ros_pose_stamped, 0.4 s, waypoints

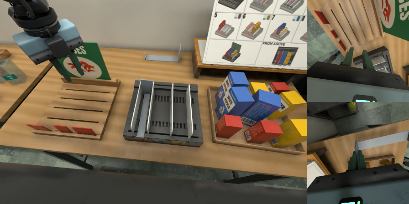R 509 -577 940, 0 0 -100, -100 2 0, 3. L 453 253 1026, 0 0 -100, 76 -65 0, 27. Base. Camera 194 6 1279, 58 5 -81, 8 -100 0
right_pose: {position: {x: 0.5088, y: -0.5773, z: 0.9398}, orientation: {x: 0.701, y: -0.713, z: 0.000, w: 0.001}}
right_gripper: {position: 0.0029}
left_pose: {position: {x: 0.4533, y: 0.2532, z: 1.0263}, orientation: {x: -0.907, y: -0.421, z: 0.001, w: 0.000}}
left_gripper: {position: 0.0269}
base: {forward: 0.0000, left: 0.0000, turn_left: 0.000}

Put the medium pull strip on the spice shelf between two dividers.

right_pose: {position: {x: 0.5094, y: -0.5646, z: 1.0276}, orientation: {x: 0.701, y: -0.713, z: 0.000, w: 0.002}}
right_gripper: {position: 0.0004}
left_pose: {position: {x: 0.4533, y: 0.2531, z: 1.0266}, orientation: {x: -0.907, y: -0.421, z: 0.001, w: 0.000}}
base: {forward: 0.0000, left: -0.0002, turn_left: 0.000}
